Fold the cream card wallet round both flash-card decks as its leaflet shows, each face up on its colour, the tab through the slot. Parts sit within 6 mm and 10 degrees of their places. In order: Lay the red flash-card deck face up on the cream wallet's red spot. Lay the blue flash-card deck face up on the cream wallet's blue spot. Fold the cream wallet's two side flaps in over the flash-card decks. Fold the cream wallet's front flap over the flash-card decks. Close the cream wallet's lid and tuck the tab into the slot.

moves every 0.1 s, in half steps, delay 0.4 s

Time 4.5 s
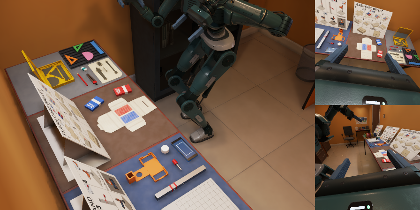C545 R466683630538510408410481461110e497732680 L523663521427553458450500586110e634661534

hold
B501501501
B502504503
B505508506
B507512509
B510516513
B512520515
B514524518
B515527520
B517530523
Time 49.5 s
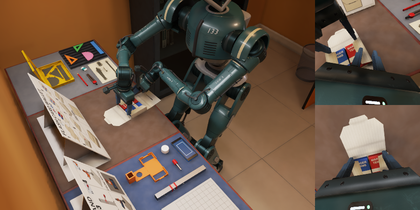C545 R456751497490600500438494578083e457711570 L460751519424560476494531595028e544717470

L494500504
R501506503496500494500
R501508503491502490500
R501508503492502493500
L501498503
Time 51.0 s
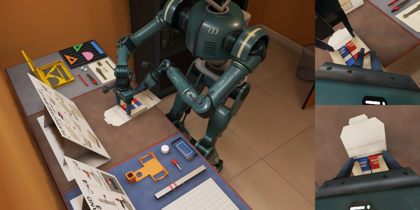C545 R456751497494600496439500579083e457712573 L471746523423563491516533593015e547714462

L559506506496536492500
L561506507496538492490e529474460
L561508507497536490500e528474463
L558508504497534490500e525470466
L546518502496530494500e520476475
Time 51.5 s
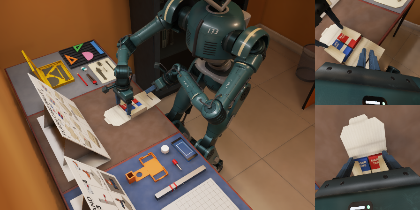C545 R456751497494600496439500579083e457712573 L487748524429569514548533581010e555709449

L530528500497522497500e508478484
L513544498496512499500e498488495
L498550493495504502500e499506504
L496536494e502512505
hold
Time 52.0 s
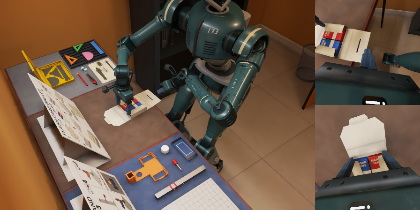C545 R456751497494600496439500579083e457712573 L501751525440574530571532562000e562702440

hold
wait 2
L494502494e497490497
L488500487500502500500e492476493
L488482487499502502500e484458490
L492460493497500503500
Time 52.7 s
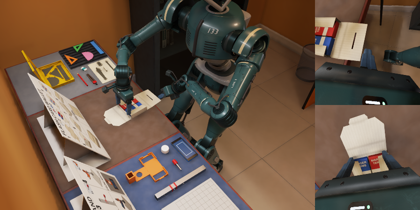C545 R456751497494600496439500579083e457712573 L501759525441574531573534559000e562702439

L487448489
L481446487497500503500
L476452483496500505500
L471458479496498505500
L468466476494498504500
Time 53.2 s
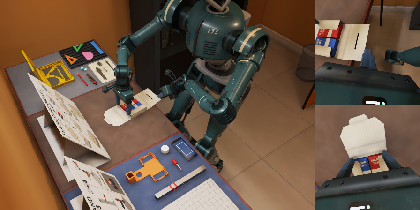C545 R456751497494600495439500579083e457712573 L500755523440574531573535558000e560696438

L466474475494498504500
L471490479493498508500
L477508481490500511500
L482526485487500512500
L484534486488498510500
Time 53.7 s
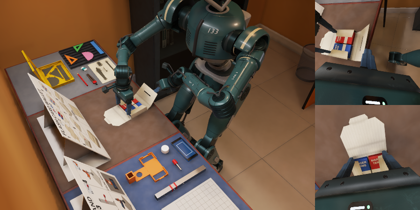C545 R456751497494600495439500579083e457712573 L494743518438573527572540557000e557683436

L482540485491496507500
L488534487494498504500
L495516496
hold
L498502499
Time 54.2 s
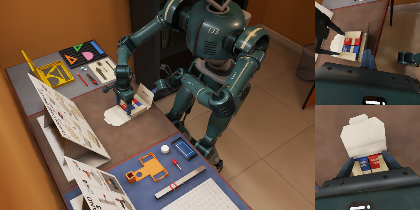C545 R456751497494600495439500579082e457712573 L489747514431569521567551553000e557688437

hold
hold
L495500496
L492500493500500500514
L487498489500500500509
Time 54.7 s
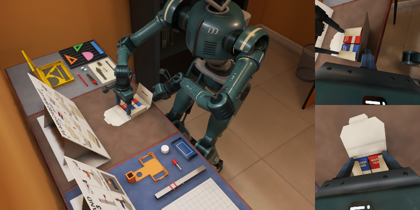C545 R456751497494600496439500579083e457712573 L488750513430569520567553552000e557690437

L485498488500500500517
L484498486
L482500485500498500514
L480504484e494486500
L482508485e496490499
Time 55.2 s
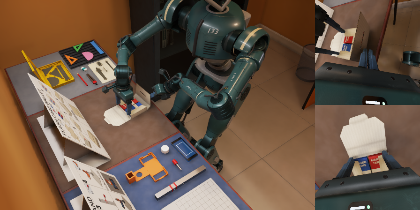C545 R456751497494600496439500579083e457712573 L487749512430569520567553552008e557688437

L485508488
L487504489
L485502488
L485504488
L487506489
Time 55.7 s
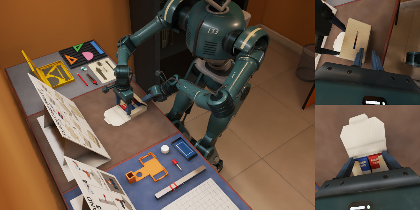C545 R456751497494600496439500579083e457712573 L482750509430568520566553553024e557686437

L491510490
L496512494
L497512497
L497510497
L497508497
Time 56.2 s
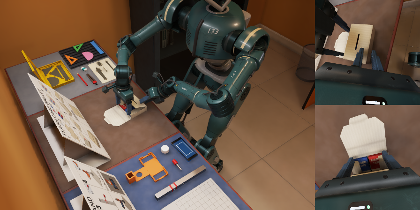C545 R456751497494600495439500579083e457712573 L480750507430568520567553553024e556685437

hold
hold
hold
hold
hold
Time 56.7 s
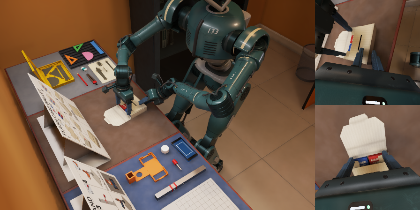C545 R456751497494600496439500579083e457712573 L479751506429568519566553553024e556686437

R492484493
R480468484497498501495
R462474469490498511500
R451496459484498522490
R444508454480498527500
R441512451477498528495
R439514451477498528500
R444514454480498527500
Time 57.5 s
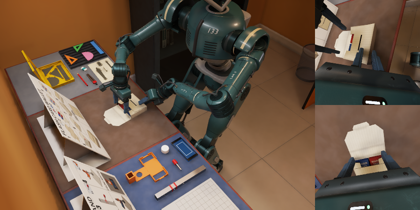C545 R452747494491599493439500579078e456709571 L479751506429568519566554553025e556686437

R465508473488500517500
R487504489494500506500
hold
hold
hold
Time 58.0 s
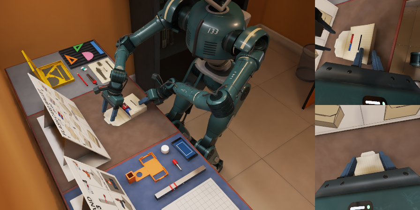C545 R437750482469592475437500578066e457710569 L479751506429568519566554553025e556686437

R498518499
R499532497
R501532498
R501520498
hold
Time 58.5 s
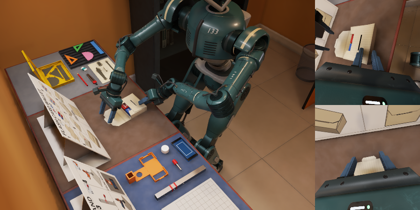C545 R436751480466590472437500578066e457710570 L479751506429568519566554553025e556686437

R500504500
hold
R500502500500502500481
hold
R500502500500500500500
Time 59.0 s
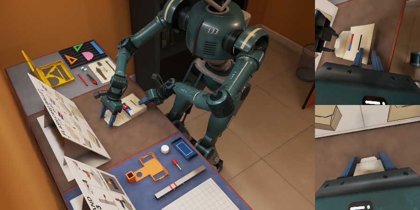C545 R436756480466590472437500578066e458712570 L479751506429568519566554553025e556686437

hold
hold
hold
hold
hold
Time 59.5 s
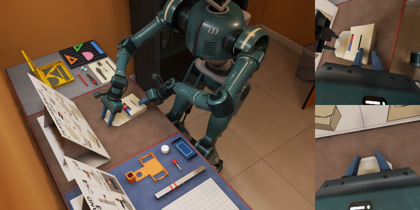C545 R436756480466590473438500578049e458712569 L479751506429568519566554553025e556686437

R500498500
R500492500499500502500
R502480501497500503500
R504470501496500505500
R509456505493500508500
R515446512492500510500
R525442520492500512500
R532442524490500511500
R539450529489500513500
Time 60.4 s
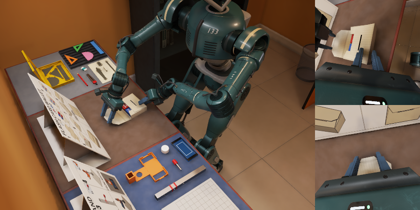C545 R436752480463588471438500579049e458711570 L479751506429568519566554553025e556686437

R536462530492500512517
R523480519495500507500
R508494507
R500502500
R498502499500498500500
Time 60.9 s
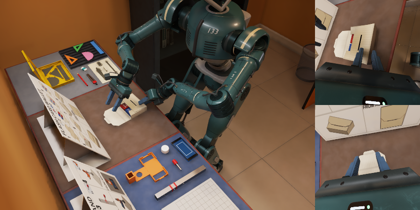C545 R444737486453580463438500578048e455710578 L479751506429568519566554553025e556686437

R496502494498484499500
R493504491499472497500
R491504490499466497500
R491504490498464499495
R493504491498464499500
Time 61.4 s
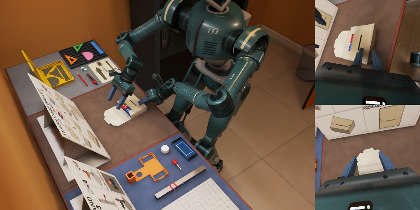C545 R446736488452579461437500577064e455710580 L479751506429568519566554553025e556686437

R492504493499464497500
R492504493499464497500
R492504493498464499500
R493504491498464499500
R492504493498464499495
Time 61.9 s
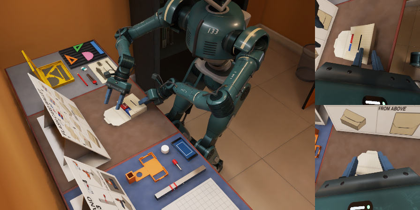C545 R444737486468579447416502554059e454707587 L479751506429568519566554553025e556686437

R494504494499464497500
R494506494501464498500
R494506494500466500505
R496506494498466499500
R495506496498464499500
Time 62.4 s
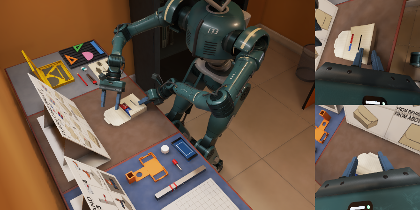C545 R442738484488578439403504524059e452704591 L479751506429568519566554553025e556686437

R495506496499464497494
R495508496499464497500
R495512496499464497500
R495514496500464500500
R495516496501464498492
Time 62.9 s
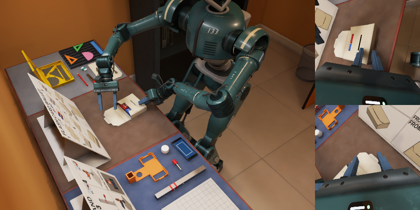C545 R441739482509577437400505492054e451702590 L479751506429568519566554553025e556686437

R497518497501464498500
R499520497499464497500
R499520497499464497500
R498518499499466497500
R501510498500480500500
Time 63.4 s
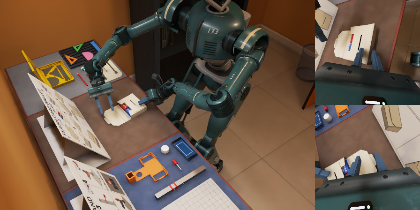C545 R440742481531576444409508460040e451703583 L479751506429568519566554553025e556686437

R500504500
hold
R497502501500500500500
hold
hold
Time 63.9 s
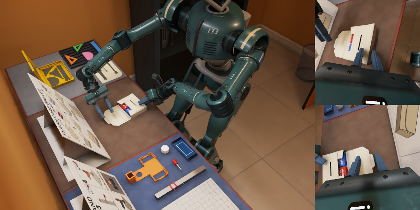C545 R440746481546575452422509438040e452702572 L479751506429568519566554553025e556686437

hold
R501518498503500499500
R501534496503500497500
R503542497503500497500
R503538497501500496500
R500528500
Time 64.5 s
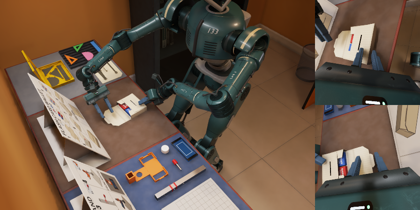C545 R440746481546575452422509438040e453703571 L479751506429568519566554553025e556686437

R500518500
hold
R500504500502500501500
hold
hold
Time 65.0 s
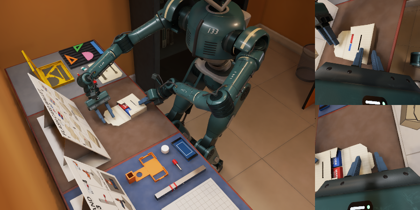C545 R440755480548575454422512438040e455705568 L479751506429568519566554553025e556686437

hold
R505504504
R510502508
R510500508
R505498504
R502492501501500496500
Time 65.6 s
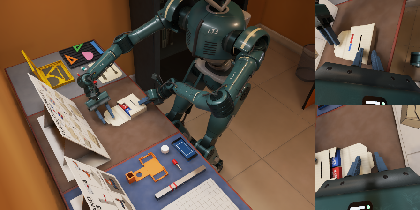C545 R440755480548575454422511438040e455705568 L479751506429568519566554553025e556686437

R503484503504500495500
R505472504504500495500
R509462505504498495500
R514452509504498495500
R520448516504500495500
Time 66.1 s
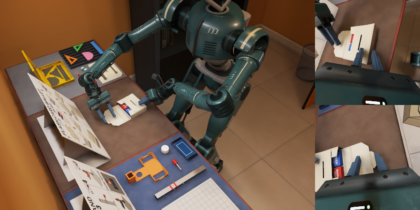C545 R442754481548575454422512438041e454705570 L479751506429568519566554553025e556686437

R529448521504500495500
R534452525504500495500
R535460525502498494500
R529472521502498494500
R502488501500500500500
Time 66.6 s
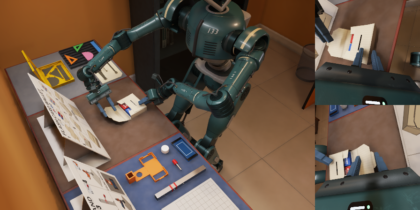C545 R444744483550575456423516439041e452702573 L479751506429568519566554553025e556686437

R473506480495500507500
R453530464492500510500
R450548461492500510500
R465548473493500508500
R483536488495500507500
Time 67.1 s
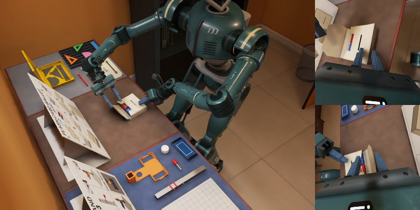C545 R449735487551575457423518439040e451700578 L479751506429568519566554553025e556686437

R493522495
hold
R498502499
hold
hold
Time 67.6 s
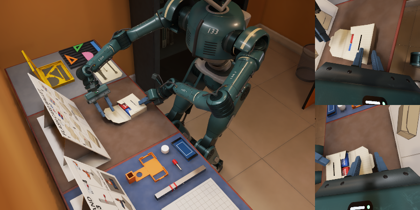C545 R441745481546575453422509438040e452702571 L479751506429568519566554553025e556686437

hold
R501514503
R503526503
R505532504
R506530502497500501500
R505526504490500511500
R508518507484500522500
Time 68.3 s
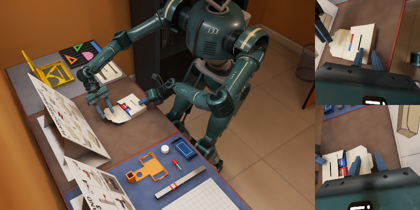C545 R441747481546575453422509438040e453703571 L479751506429568519566554553025e556686437

R509510510480500525500
R511508510484498520500
R515508512492498512500
R519508513
R517506511
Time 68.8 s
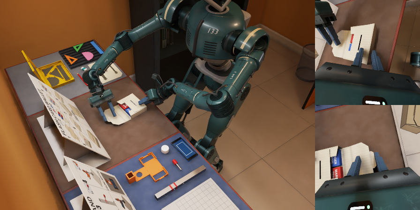C545 R442753482538575446421495438041e454707577 L479751506429568519566554553025e556686437

R512504508503500497500
R512508508507498492500
R512510508509498486500
R509510505509498486500
R504510501510500489500
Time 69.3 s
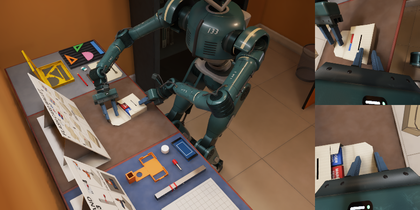C545 R445754484532575441422485439041e454708586 L479751506429568519566554553025e556686437

R502510501507500492500
R500506500
R494492494500500500500
R485478488498500506486
R478464484
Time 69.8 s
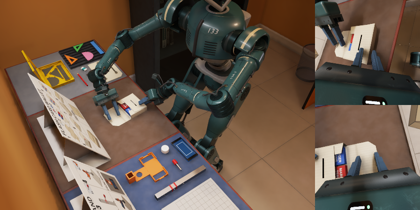C545 R446755485539575447422496438040e454708583 L479751506429568519566554553025e556686437

R477462481496500505478
R474474478496500505500
R470488477495500507483
R468494476493500508500
R472496477493500508500
